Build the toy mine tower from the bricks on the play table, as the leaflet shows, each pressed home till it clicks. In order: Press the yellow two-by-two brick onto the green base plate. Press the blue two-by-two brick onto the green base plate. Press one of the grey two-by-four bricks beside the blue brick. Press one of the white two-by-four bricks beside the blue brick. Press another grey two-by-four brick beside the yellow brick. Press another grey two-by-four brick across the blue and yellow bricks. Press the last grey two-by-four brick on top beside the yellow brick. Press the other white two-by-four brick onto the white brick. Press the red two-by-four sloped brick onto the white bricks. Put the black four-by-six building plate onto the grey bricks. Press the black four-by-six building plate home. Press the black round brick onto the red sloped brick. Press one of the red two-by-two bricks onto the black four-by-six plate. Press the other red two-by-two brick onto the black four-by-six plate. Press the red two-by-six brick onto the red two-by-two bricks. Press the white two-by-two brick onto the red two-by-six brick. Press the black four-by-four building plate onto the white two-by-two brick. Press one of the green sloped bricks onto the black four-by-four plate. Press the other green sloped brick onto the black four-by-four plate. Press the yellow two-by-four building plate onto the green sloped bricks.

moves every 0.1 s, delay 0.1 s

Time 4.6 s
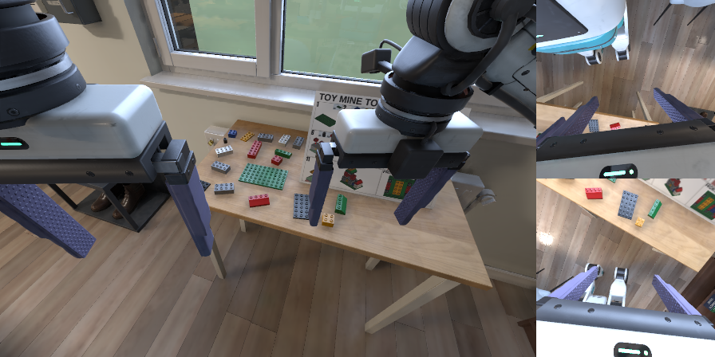C545 R534571294500600500600500501128e602537286 L465558276500600499400500499128e391508274 E499545

hold
R500497500 L500497500
R500491500e500491500 L500491500e500491500
R500483500e500482500 L500483500e500482500
R500477500e500478500 L500477500e500478500
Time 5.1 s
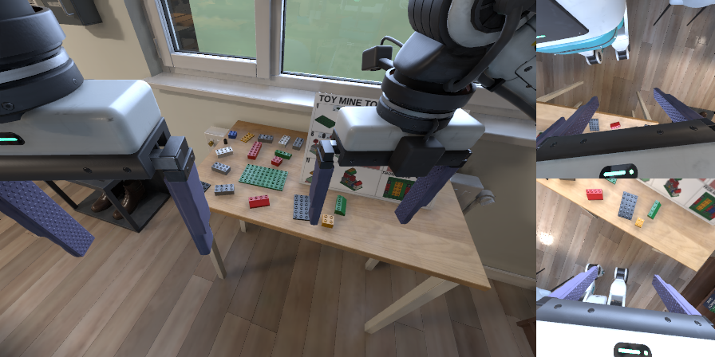C545 R534571294500600500600500501128e602538286 L465557276500600499400500499128e391509274 E499545

R500475500e499477500 L500475500e501478500
R500477500e499478500 L500477500e501479500
R500480500e500480500 L500480500e500480500
R500483500e501482500 L500483500e499481500
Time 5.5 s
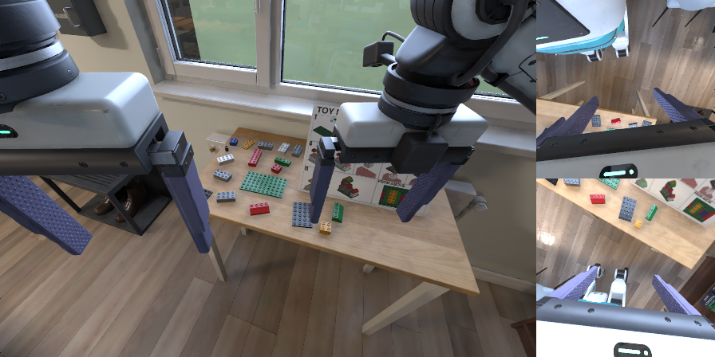C545 R534569294500600500600500501128e601537286 L465556276500600499400500499128e392508274 E499545

R500490500e501486499 L500490500e499485500
R500497500 L500497500
hold
hold
